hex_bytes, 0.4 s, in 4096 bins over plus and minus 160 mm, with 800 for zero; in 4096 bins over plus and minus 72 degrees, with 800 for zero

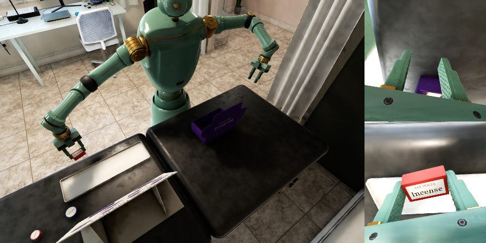R -544 823 540, 14 98 -15, 71 0 70, 58. L 443 759 1046, -31 93 -20, 54 0 -84, 40. Base. Camera 1578, -1 74 67, 100 2 0

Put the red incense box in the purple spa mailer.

5B0C118468067FC8318FB800800800800800800A22800800800
